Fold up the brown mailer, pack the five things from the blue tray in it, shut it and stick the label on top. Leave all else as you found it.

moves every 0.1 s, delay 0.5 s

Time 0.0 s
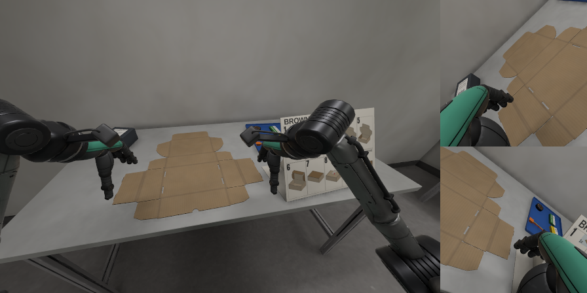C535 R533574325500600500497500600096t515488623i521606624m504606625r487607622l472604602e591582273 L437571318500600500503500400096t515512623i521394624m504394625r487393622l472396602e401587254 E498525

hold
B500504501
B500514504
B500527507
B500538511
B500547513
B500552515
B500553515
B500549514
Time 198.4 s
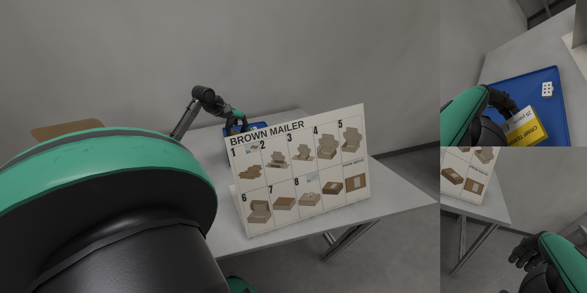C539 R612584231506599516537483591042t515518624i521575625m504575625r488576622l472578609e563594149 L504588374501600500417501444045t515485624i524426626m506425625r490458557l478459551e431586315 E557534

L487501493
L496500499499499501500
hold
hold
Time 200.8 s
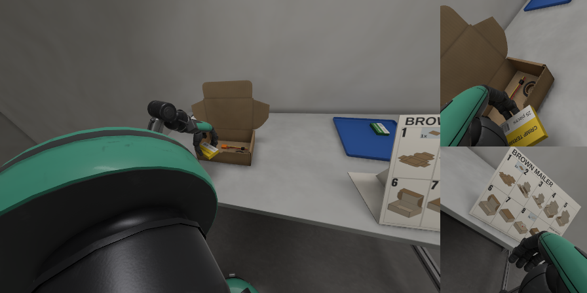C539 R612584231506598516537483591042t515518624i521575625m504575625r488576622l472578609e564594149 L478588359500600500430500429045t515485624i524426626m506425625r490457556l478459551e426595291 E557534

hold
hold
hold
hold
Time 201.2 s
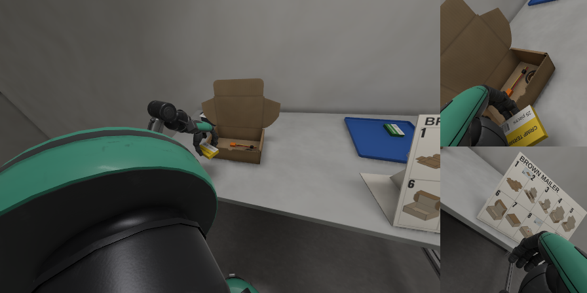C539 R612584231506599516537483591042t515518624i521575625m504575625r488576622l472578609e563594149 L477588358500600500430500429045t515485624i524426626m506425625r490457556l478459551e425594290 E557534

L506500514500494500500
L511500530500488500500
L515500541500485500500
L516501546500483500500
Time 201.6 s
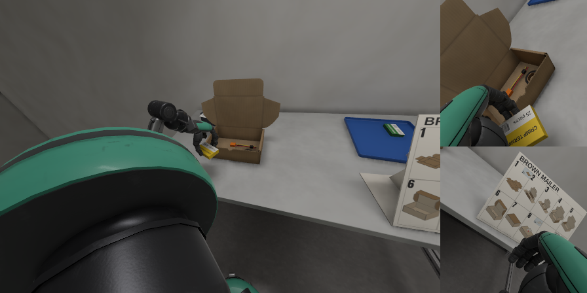C539 R612584231506598516537483591042t515518624i521575625m504575625r488576622l472578609e563594149 L478588359500600500430500429045t515485624i524426626m506425625r490457556l478459551e425594290 E557534

L517501548501481500500
L516502547501481500500
L514512541501484500500
L511525532501488500500
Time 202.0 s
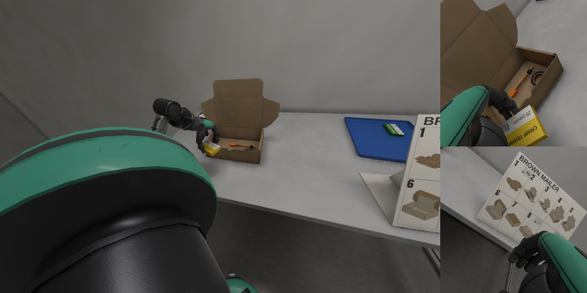C539 R612584231506598516537483591042t515518624i521575625m504575625r488576622l472578609e563594149 L480588365500600499436499423045t515485624i524426626m506425625r490457556l478459551e426593296 E557534

L506536518501493500500
L502542506t502481497m500508498
L500543499
L500539498
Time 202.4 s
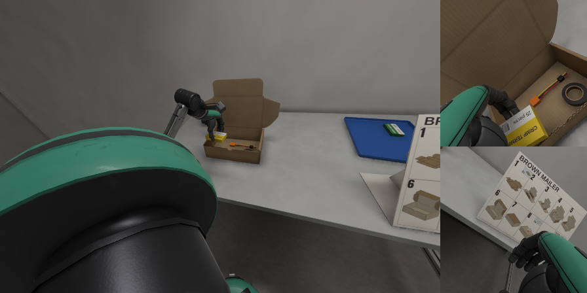C539 R612584231506598516537483591042t515518624i521575625m504575625r488576622l472578609e563594149 L486589384500600498458498409045t515485624i524426626m506425625r490457556l478459551e429588311 E557534

L500530499
L500520499
L500510500
hold
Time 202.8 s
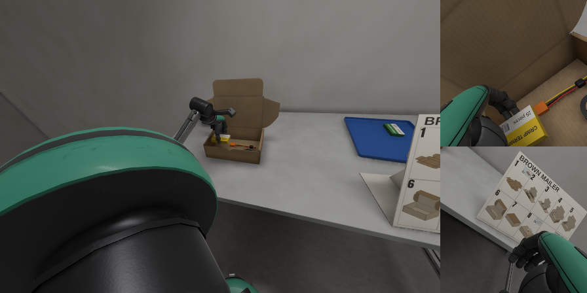C539 R612584231506599516537483591042t515518624i521575625m504575625r488576622l472578609e563594149 L489603393500600498469498405045t515485624i524426626m506425625r490457556l478459551e432589311 E557534

hold
hold
hold
L500500499
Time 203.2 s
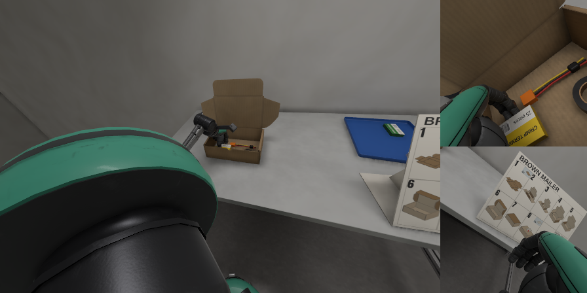C539 R612584231506599516537483591042t515518624i521575625m504575625r488576622l472578609e563594149 L489616393500600499469499405045t515485624i524426626m507425625r490457556l478459551e432592306 E557534

L499500499
hold
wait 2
Lt501490499i499505499m500504499
Lt499500500i500501500m500501500
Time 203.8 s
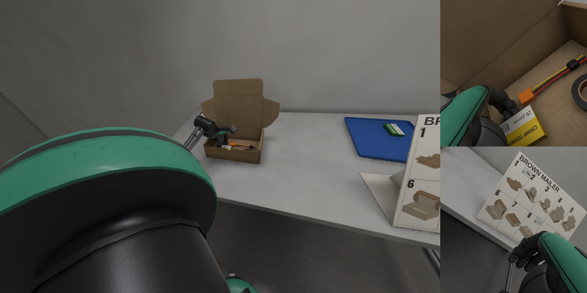C539 R612584231506599516537483591042t515518624i521575625m504575625r488576622l472578609e563594149 L489617393500600499469499405045t515485624i524426626m507425625r490457556l478459551e432593305 E557534

Lt500501500i500499500m500499500
Lt500501500i500498500m500498500
Lt500501500i500498500m500498500
Lt500502500i500497500m500497500
Lt500507500i500491500m500492500r500500503l500500502
Lt500505500r500501504l500501503
Lt500502500i500495500r500502507l501502506
Lt500499500
L500492500r500500504l500500503
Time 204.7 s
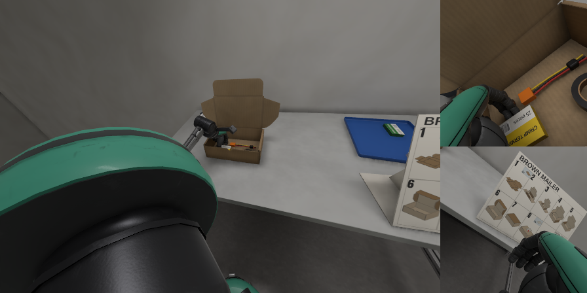C539 R612584231506599516537483591042t515518624i521575625m504575625r488576622l472578609e563594149 L489617393500600499469499405049t515488625i524424626m507423625r490457556l478459551e432593305 E557534

L500480500r500500502l500500502
L500466500r500500502l500500502
L501456500e499487518
L499450497r500500502
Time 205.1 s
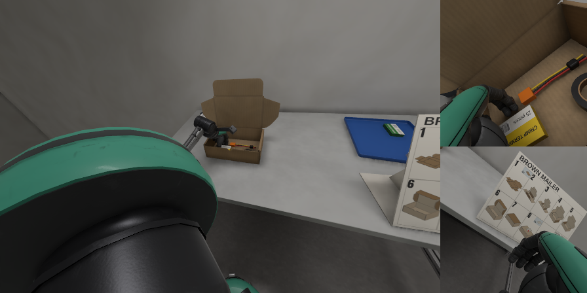C539 R612584231506599516537483591042t515518624i521575625m504575625r488576622l472578609e563594149 L489617393500600499469499405062t515493625i524415626m507416625r490458559l478459553e432593305 E557534

L494451492500502500500
L486462483500504500500
L476478472500507500500
L469492463499509500500
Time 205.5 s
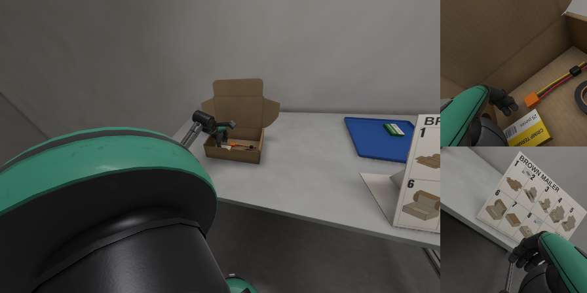C539 R612584231506599516537483591042t515518624i521575625m504575625r488576622l472578609e563594149 L489612392500600499469499405062t515492625i524415626m507415625r490459564l478460558e432591308 E557534

L466499460499509500500
L466501459499509500500
L468501460499510500500
L469500460499510501500
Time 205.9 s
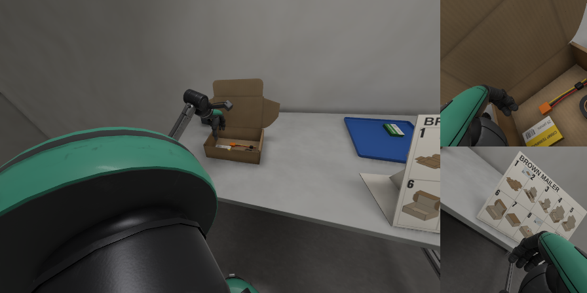C539 R612584231506599516537483591042t515518624i521575625m504575625r488576622l472578609e563594149 L486590389500600500466500406062t515492625i524415626m507415625r490459566l478461559e430587312 E557534

L468500462499510501500e492505460
L468501462499510500500e486496456
L467501461499509500500e486493454
L470500464499508500500e486488455
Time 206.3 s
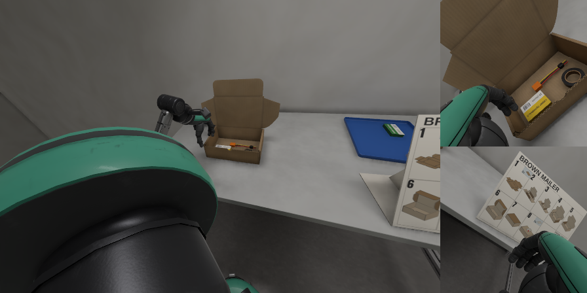C539 R612584231506599516537483591042t515518624i521575625m504575625r488576622l472578609e563594149 L473588373500600500454500411062t515492625i524415626m507415625r490459566l478461559e426593297 E557534

L475499470499507500500e491489463
L483498480499505500500e496493477
L492500491
hold
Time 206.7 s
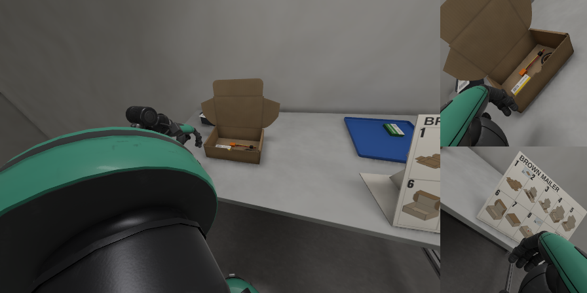C539 R612584231506599516537483591042t515518624i521575625m504575625r488576622l472578609e563594149 L460588356500600500442500419062t515492625i524415626m507415625r490459566l478461559e423595279 E557534

hold
hold
B501500498
B505501492
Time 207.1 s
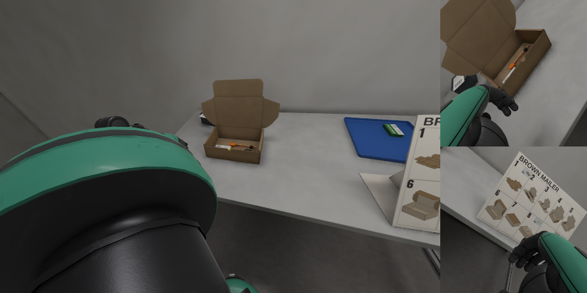C539 R612584231506598516537483591042t515518624i521575625m504575625r488576622l472578609e563594149 L450588344500600500434500425062t515492625i524415626m507415625r490459566l478461559e420591264 E557534

B512503482
B519504473
B525505464
B531506455
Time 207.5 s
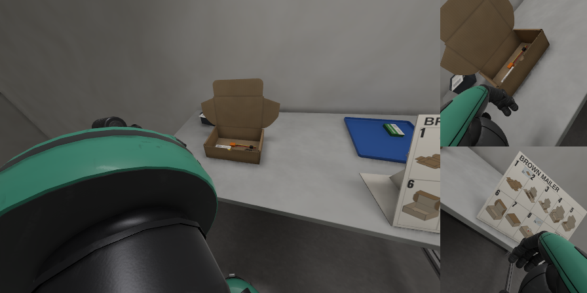C539 R612584231506599516537483591042t515518624i521575625m504575625r488576622l472578609e563594149 L449588343500600499434500425062t515492625i524415626m507415625r490459566l478461559e419591263 E557534

B536507448
B540507442
B543508436
B546508432
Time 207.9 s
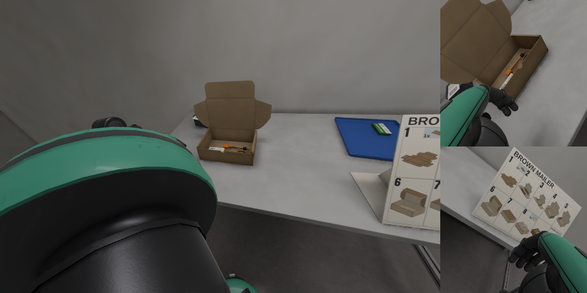C539 R612584231506598516537483591042t515518624i521575625m504575625r488576622l472578609e563594150 L450588343500600500434500425062t515492625i524415626m507415625r490459566l478461559e420591264 E557534

B548508430
B549508429
B549509429
B548509430
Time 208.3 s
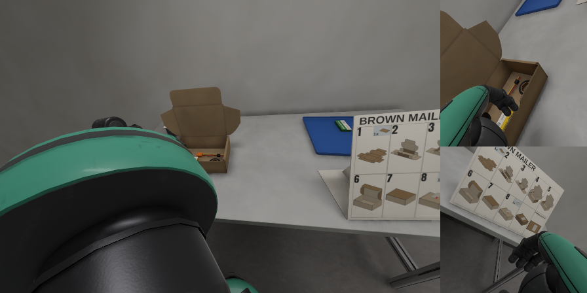C539 R612584231506598516537483591042t515518624i521575625m504575625r488576622l472578609e563594149 L450588343500600499434500425062t515492625i524415626m507415625r490459566l478461559e420591263 E557534

B546508433
B543507437
B539507443
B535507449
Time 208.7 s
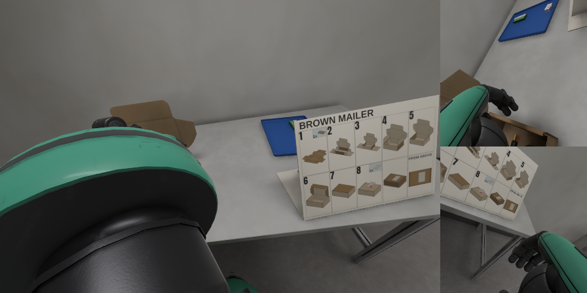C539 R612584231506598516537483591042t515518624i521575625m504575625r488576622l472578609e563594149 L449588343500600499434499425062t515492625i524415626m507415625r490459566l478461559e419591263 E557534

B530506457
B524505465
B517504474
B511502483
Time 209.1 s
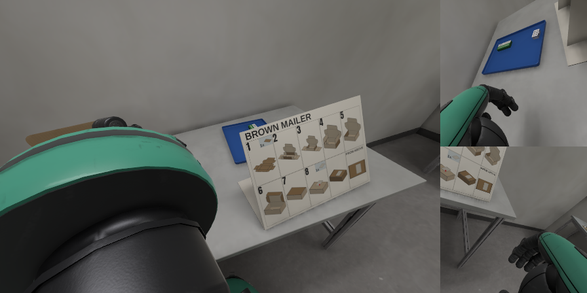C539 R612584230506599516537483591042t515518624i521575625m504575625r488576622l472578609e563594149 L449588343500600499434499425062t515492625i524415626m507415625r490459566l478461559e419591263 E557534

hold
hold
hold
hold
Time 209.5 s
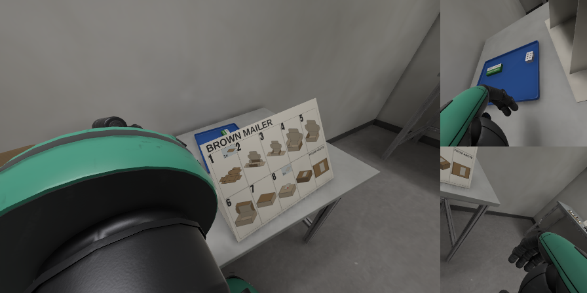C539 R612584230506599516537483592042t515518624i521575625m504575625r488576622l472578609e562594149 L449588343500600499434499425062t515492625i524415626m507415625r490459566l478461559e419591263 E557534

hold
hold
hold
hold
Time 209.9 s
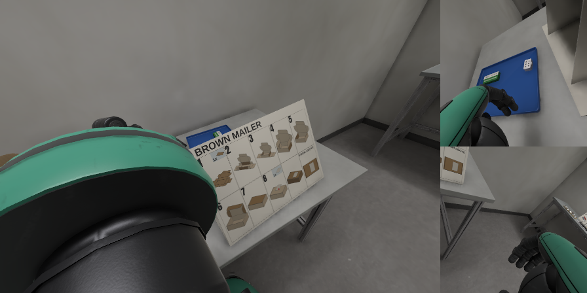C539 R612584231506599516537483591042t515518624i521575625m504575625r488576622l472578609e562594149 L449588343500600499434499425062t515492625i524415626m507415625r490459566l478461559e419591263 E557534

L506501514500502500500t500502500i500498500m500497500
L513503529500504500500
L518505541500506500500
L519505546500507500500
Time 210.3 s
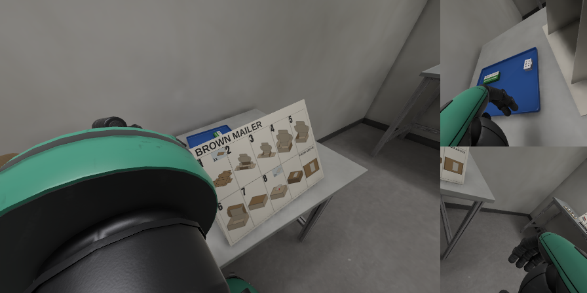C539 R612584231506599516537483591042t515518624i521575625m504575625r488576622l472578609e563594149 L449588343500600499434499425062t515492625i524415626m507415625r490459566l478461559e419591263 E557534

L521505549501508500500
L523506550501507500500
L524505551501507500500
L524504551501507500500
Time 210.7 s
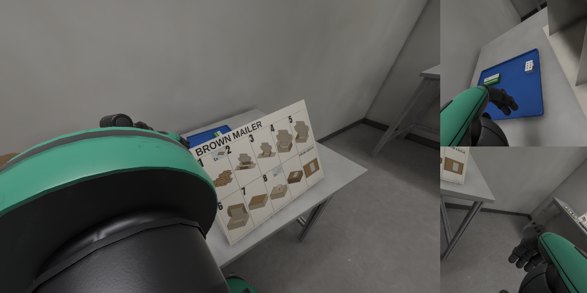C539 R612584231506598516537483591042t515518624i521575625m504575625r488576622l472578609e563594149 L452588349500600499432499427065t515493625i524414626m507413625r490459566l478461559e418590270 E557534

L524504550501508499500
L524504549502507499500
L524504550502507500500
L523504551501508500500
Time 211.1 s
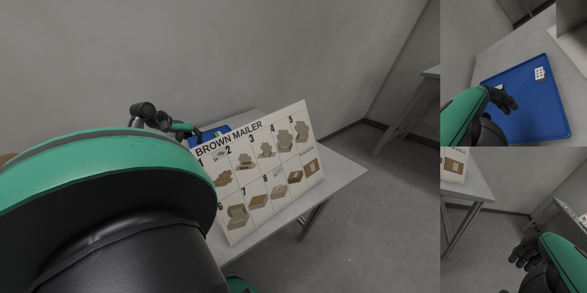C539 R612584231506598516537483591042t515518624i521575625m504575625r488576622l472578609e563594149 L461591369500600498424499435066t515493625i524413626m507412625r490459566l478461559e416586290 E557534

L522505551501508499500
L521505549502507499500
L518504542502505499500
L514502533502504499500
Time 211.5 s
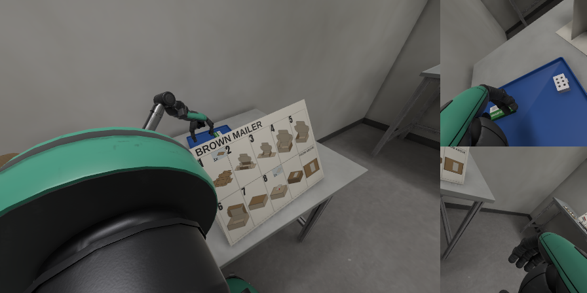C539 R612584231506598516537483591042t515518624i521575625m504575625r488576622l472578609e563594149 L471593390500600498417499444066t515493625i524413626m507412625r490459566l478461559e420579310 E557534

L507500519
L502499507
hold
hold
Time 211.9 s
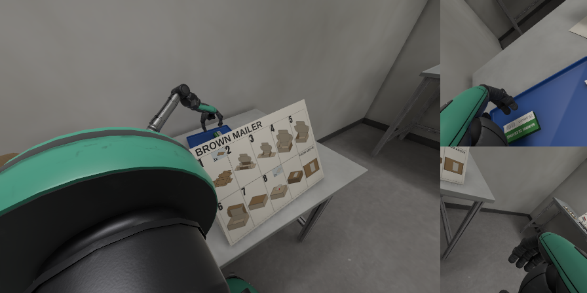C539 R612584231506598516537483591042t515518624i521575625m504575625r488576622l472578609e563594149 L480596411499600498411499454066t515493625i524413626m507412625r490459566l478461559e428566328 E557534

L501500500500500500500
hold
L501507501500502500500t500498500i500499500m500501500
L501519502500504500500t500494500i500501500m500503500r500500498l501500499
